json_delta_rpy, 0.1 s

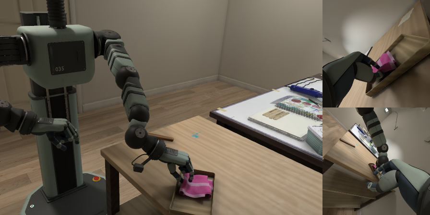R 478 -152 132, 17 39 -91, 39 82 42, 16, tips 13 20 104, 13 59 105, 5 37 62, -8 33 55. L 714 106 32, 28 27 -92, -68 -62 -39, 2, tips 13 -29 104, 13 -52 105, 6 -37 59, -8 -35 51. Camera 1144 -387 544, -69 61 -39, 64 76 5

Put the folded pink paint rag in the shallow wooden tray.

{"right": {"grip": 0.19}, "left": {"position": {"x": 0.2, "y": 0.5, "z": 0.2}, "grip": 0.22, "thumb": {"thumb_x": -0.1, "thumb_y": -1.8, "thumb_z": 0.3}}}
